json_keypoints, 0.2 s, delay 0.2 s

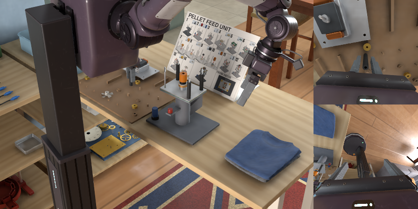R 271 -438 1209, -36 17 -92, -73 -67 16, 110. L 388 417 811, 0 0 -100, -7 -100 0, 30. Base. Camera -538 -1252 1914, 45 70 -55, 84 -55 -1
{"right": {"points": [314.3, -458.7, 1318.7, 317.9, -394.6, 1198.3, 223.4, -481.4, 1219.4]}, "left": {"points": [388.2, 417.2, 930.5, 386.7, 391.9, 810.6, 389.9, 441.3, 810.4]}, "base": [0.0, 0.0, 0.000]}

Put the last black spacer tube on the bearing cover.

{"right": {"points": [314.7, -458.6, 1318.7, 318.2, -394.4, 1198.3, 223.7, -481.2, 1219.5]}, "left": {"points": [388.1, 417.4, 930.7, 387.4, 402.1, 810.7, 389.3, 431.6, 810.6]}, "base": [0.0, -0.1, 0.000]}
